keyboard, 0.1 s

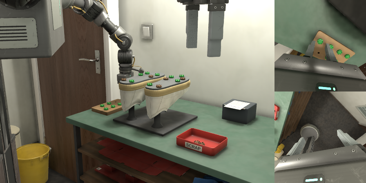R 118 68 561, 0 100 0, 13 0 -99, 110. L -67 447 1563, -1 100 0, -38 -1 -93, 34. Camera 508, 0 26 96, 100 2 0

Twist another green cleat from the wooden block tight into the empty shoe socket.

L> f4
